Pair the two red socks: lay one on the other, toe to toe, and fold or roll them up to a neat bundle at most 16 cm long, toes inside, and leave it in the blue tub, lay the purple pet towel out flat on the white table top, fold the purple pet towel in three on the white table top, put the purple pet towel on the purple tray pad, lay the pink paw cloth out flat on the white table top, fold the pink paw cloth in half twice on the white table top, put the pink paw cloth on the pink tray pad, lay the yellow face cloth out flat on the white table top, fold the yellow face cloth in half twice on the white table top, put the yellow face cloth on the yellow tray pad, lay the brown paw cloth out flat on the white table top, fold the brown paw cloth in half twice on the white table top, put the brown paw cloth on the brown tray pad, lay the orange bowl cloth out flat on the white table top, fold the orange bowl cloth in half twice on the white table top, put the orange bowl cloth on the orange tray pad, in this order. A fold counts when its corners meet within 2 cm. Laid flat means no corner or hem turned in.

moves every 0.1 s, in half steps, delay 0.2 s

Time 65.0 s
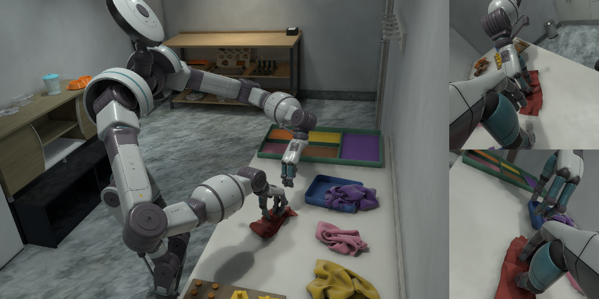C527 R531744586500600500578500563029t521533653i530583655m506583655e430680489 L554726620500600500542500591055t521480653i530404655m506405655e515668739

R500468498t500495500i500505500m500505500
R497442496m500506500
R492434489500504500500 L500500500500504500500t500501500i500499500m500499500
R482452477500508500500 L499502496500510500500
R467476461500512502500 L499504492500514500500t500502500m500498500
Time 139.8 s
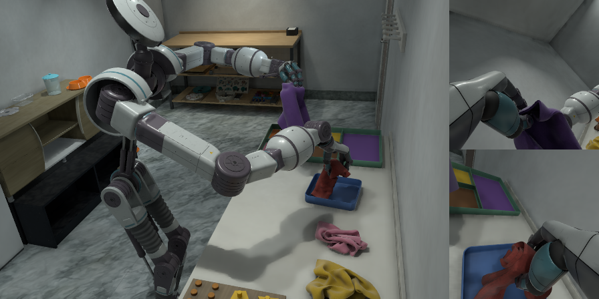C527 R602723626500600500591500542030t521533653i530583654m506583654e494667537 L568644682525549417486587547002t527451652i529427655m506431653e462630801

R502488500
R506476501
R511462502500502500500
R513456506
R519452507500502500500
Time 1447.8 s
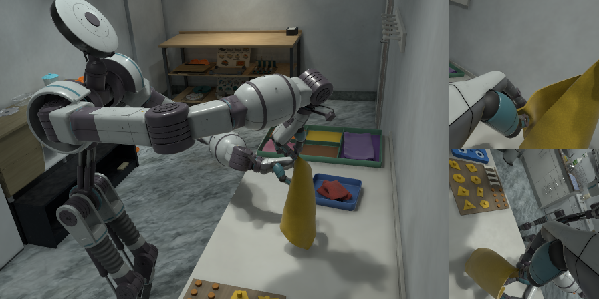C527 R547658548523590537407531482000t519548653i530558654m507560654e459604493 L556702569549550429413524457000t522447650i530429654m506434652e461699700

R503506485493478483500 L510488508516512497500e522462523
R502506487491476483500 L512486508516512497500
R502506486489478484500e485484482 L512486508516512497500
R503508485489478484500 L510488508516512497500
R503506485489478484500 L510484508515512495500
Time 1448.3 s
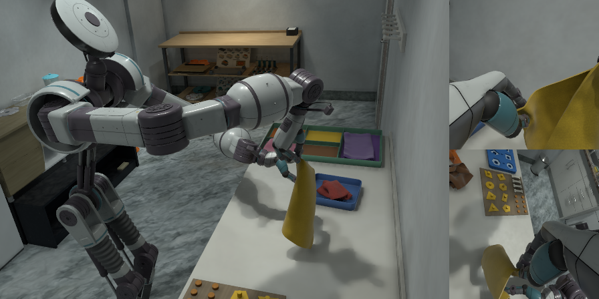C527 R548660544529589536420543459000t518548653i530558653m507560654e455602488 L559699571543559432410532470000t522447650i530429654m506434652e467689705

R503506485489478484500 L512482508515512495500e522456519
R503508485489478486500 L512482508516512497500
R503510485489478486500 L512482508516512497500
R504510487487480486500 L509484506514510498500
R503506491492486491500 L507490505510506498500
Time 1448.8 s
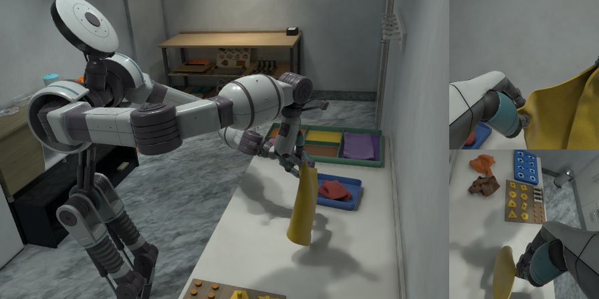C527 R549662540534588534436548440000t518548653i530558653m507560654e451600484 L562695573539567437409539485000t522447650i530429654m506434652e472679710

hold
hold
hold
hold
R501504496493492495500 L505492503506506499500
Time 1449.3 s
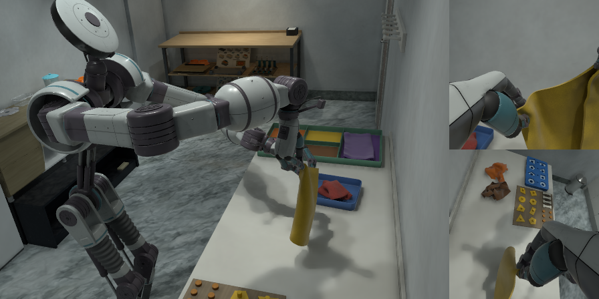C527 R550663539535588533442548434000t518548653i530558653m507560654e450600482 L562694574538569438409540489000t522447650i530429654m506434652e473676711

R502508489488482490500 L507486505512510498500
R504510487485478486500 L509480506515512495500
R504510487486478488500 L509482505518512497500
R504510489486478488500 L511482506518510497500e520450509
R506510489486478488500 L511480504516510497500
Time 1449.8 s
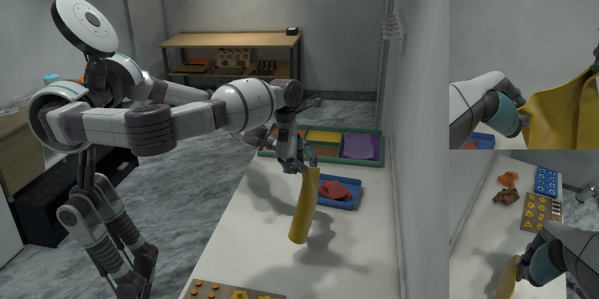C527 R550665537538588530454546424000t518548653i530558653m507560655e449599481 L564692575535573442410543499000t522447650i530429654m506434652e475671712

R506512489484478491500 L509484503516512497500
R504512489484478491500 L509482503516512497500
R505510491484476491500 L509482503514512498500
R505510491484476491500 L507482503514512498500
R506508491483478493500 L506482501515510495500
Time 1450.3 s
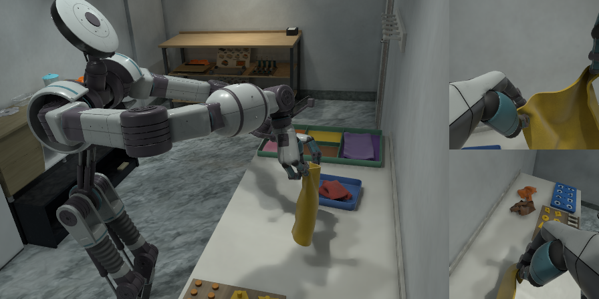C527 R552668533540588526477537410000t518548653i530557653m507560655e446599478 L566687576532581451412544516000t522447650i530429654m506434652e481657714

R507510491483478493500 L509484503515510495500
R507510493483476493500 L508486501514510498500
R505510493483476495500 L507484503514510498500
R505508495483476495500e495490497 L504484499514510498500e512456498
R505506495483476495500 L506486501512508498500
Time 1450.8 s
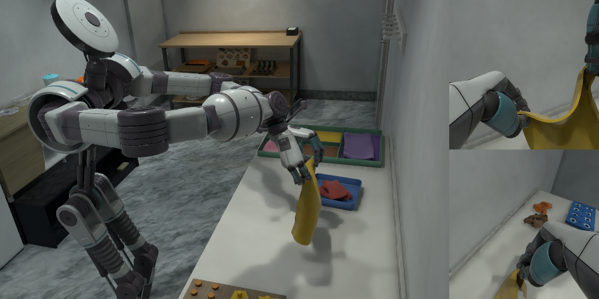C527 R554671531539590520499523403000t518548653i530557653m507560654e445598477 L568683577531586459415544530000t522447650i530429654m506434652e484648714

R503508495483476497500 L506486501512508498500
R503508495484476499500 L506490501512508498500
R507506495482474499500 L506488499512508498500
R507504495482474499500 L506488499512508498500
R503508495482474499500 L504488501510508498500
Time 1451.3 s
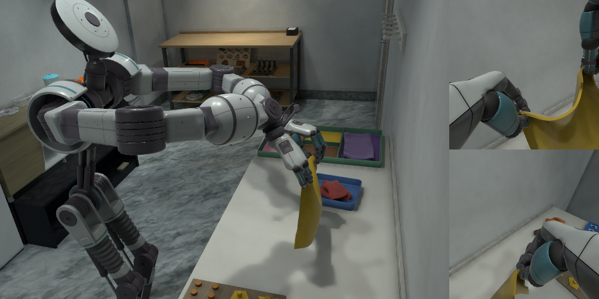C527 R555673529537592514521507402000t518548653i530557653m507560654e444596476 L570680577530589466419542541000t522447650i530429654m506434652e486639713

R506506497484474499500 L504490501510508498500
R504510497484474503500 L504492499510508498500
R506504497482474503500 L506492499508506499500
R504500497483472505500 L504492499508504499500
R504500497483472505500 L502494500508504499500
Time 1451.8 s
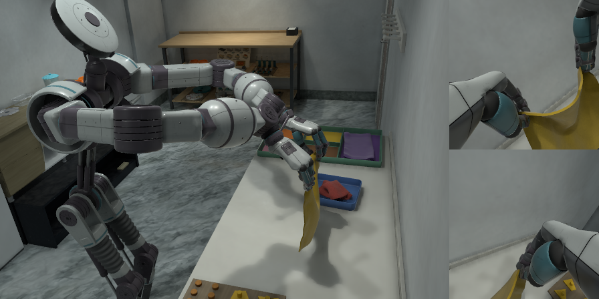C527 R556675528533594508544492410000t518548653i530557653m507560655e443595475 L571678577530591472423540549000t522447650i530429654m506434652e488633711

R503500495483472505500e494484499 L502494500506506499500
R503502495483472507500 L504492501506504499500
R504500497483472509500 L505494503504504499500
R504502499484472511500 L502498502504502499500
R504502499484472513500 L503500504504502499500
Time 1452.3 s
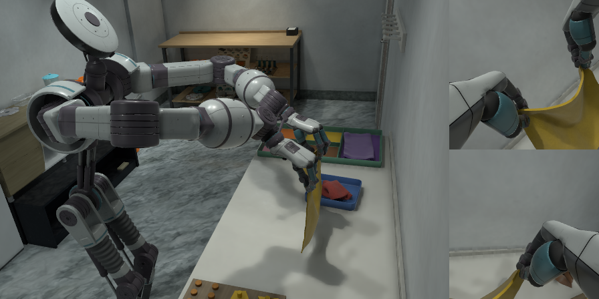C527 R557675527526597500566482427000t517549653i530557653m507561655e441592475 L572676578530592476425538555000t522447650i530429654m506435652e488629710

R504500499484472513500
R502500500486478513500
R500500500488484512500t508531487 L500498502
Le500492502
R502498500498496502500
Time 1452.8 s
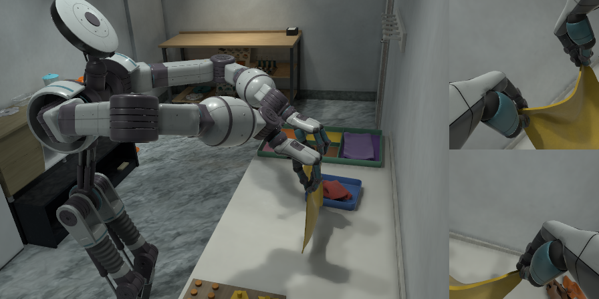C527 R557675526515598491582482445000t517549652i530557653m507561655e442589477 L572676578530593478426537556000t522447650i530429654m506435652e489628710

hold
hold
hold
hold
hold
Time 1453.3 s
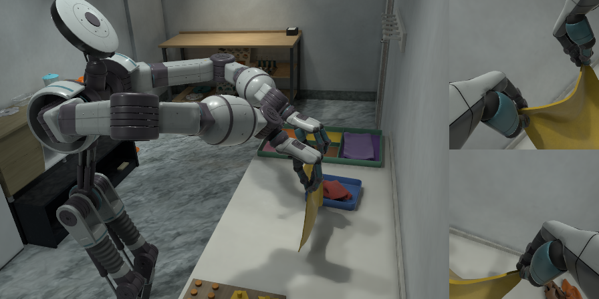C527 R557675526514598490583483446000t517549653i530557653m507561655e442588477 L572676578530593478426537556000t522447650i530429654m506435652e489627710

hold
hold
hold
hold
Lt503478490
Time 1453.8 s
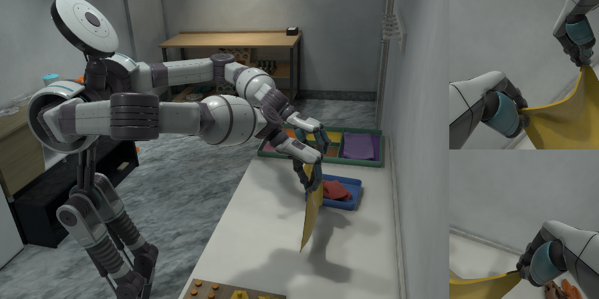C527 R557675526514598490583483446000t517549653i530557653m507561655e442588477 L572676578530593478426537556000t522447650i530429654m506435652e489627710

hold
hold
hold
hold
hold
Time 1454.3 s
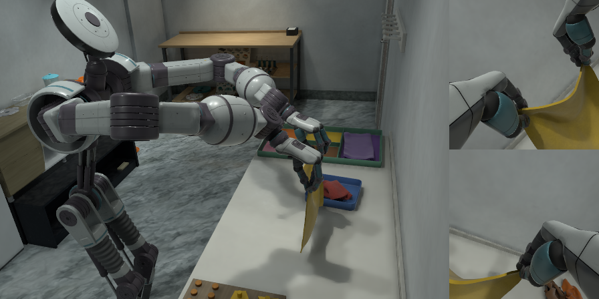C527 R557675526514598490583483446000t517549653i530557653m507561655e442588477 L572676578530593478426537556000t522447650i530429654m506435652e489627710

hold
hold
hold
hold
hold
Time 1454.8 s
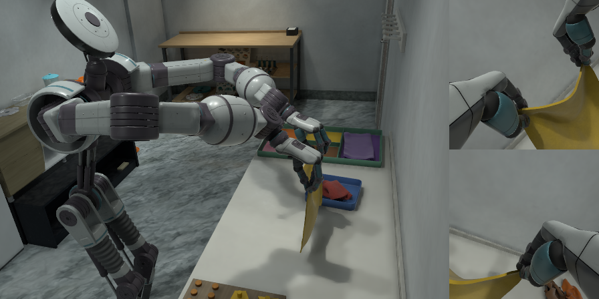C527 R557675526514598490583483446000t517549653i530557653m507561655e442588477 L572676578530593478426537556000t522447650i530429654m506435652e489627710

hold
hold
hold
hold
hold
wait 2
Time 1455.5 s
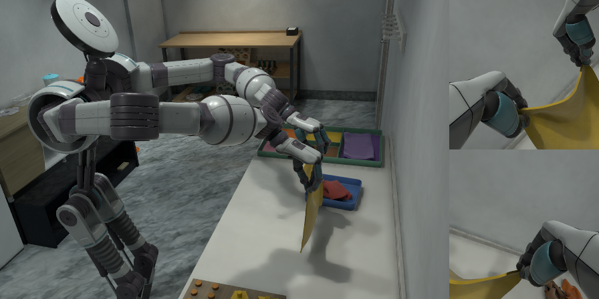C527 R557675526514598490583483446000t517549653i530557653m507561655e442588477 L572676578530593478426537556000t522447650i530429654m506435652e489627710

hold
hold
hold
hold
hold
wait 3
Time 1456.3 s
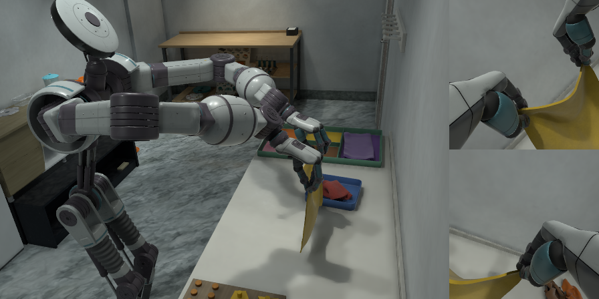C527 R557675526514598490583483446000t517549653i530557653m507561655e442588477 L572676578530593478426537556000t522447650i530429654m506435652e489627710

hold
hold
hold
hold
hold
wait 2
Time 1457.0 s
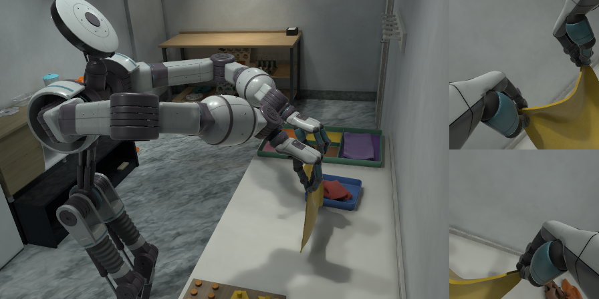C527 R557675526514598490583483446000t517549653i530557653m507561655e442588477 L572676578530593478426537556000t522447650i530429654m506435652e489627710

hold
R496510499 L498508502500500498500
R490522500 L496518503
R486536498 L493530505498500498500
R482540499e499512496 L489534508497500496500
R476546500 L484542511497500494500
R470546503498500500500 L477544510495500495500
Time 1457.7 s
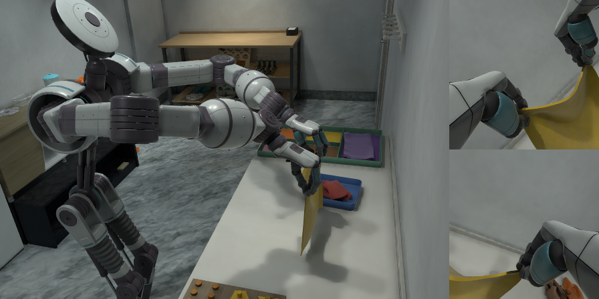C527 R555680526515598490583483446000t517549652i530557653m507561655e442591476 L571680579531592477426539556000t522447650i530429654m506434652e487632712

R467548506498502500500 L470550511495500495500
R463544510500502498500 L463546510495500493500
R462542513500502498500 L459542511495502493500e477544528
R457542512498502498500 L456544514495500493500
R458538514 L456538514495500495500
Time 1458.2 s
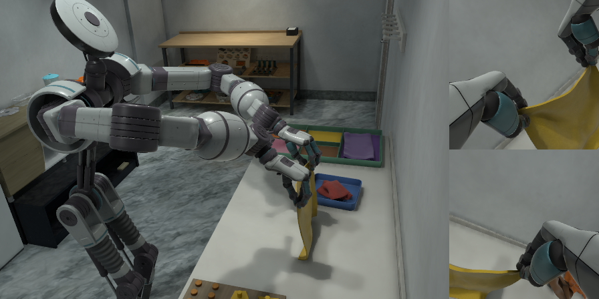C527 R548691527515598490582482446000t517549653i530557653m507561655e441595474 L565691581535590474428544554000t522447650i530429654m506435652e483642717

R456536514498502500500e502512500 L455538512495500495500
R456536514500504500500 L456536514497500494500
R456538516500504500500 L451540513497500494500
R456538514 L454538514495500495500e470540526
R456536514498502500500 L454538514495500495500
